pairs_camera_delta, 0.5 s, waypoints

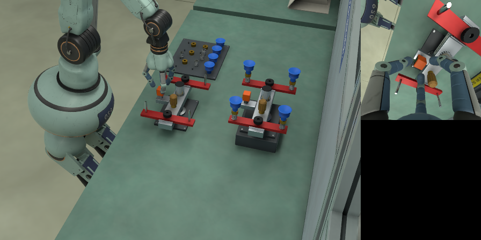R -69 -124 1812, 1 75 67, 95 20 -23, 42, tips 0 -29 147, 25 14 146, -25 15 146. Base. Camera 1230, -1 -75 -66

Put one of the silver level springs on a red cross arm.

position x=+34 y=-86 z=+40 rotation rx=+0.0 ry=-7.7 rz=-6.8 grip=+1 thumb thumb_x=+0 thumb_y=+0 thumb_z=+0 index index_x=+0 index_y=+0 index_z=+0 middle middle_x=+0 middle_y=+0 middle_z=+0 | base forward=+0 left=+0 turn_left=+0.0
